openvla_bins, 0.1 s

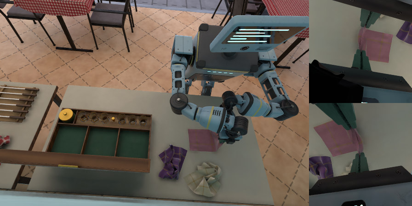R 392 222 942, -6 55 83, 100 7 3, 2. L 392 151 992, -6 83 56, -100 -7 -1, 3. Base. Camera 1022, 6 -50 -86

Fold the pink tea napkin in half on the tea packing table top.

124 128 128 127 131 126 0 124 128 128 128 131 126 12 128 128 128
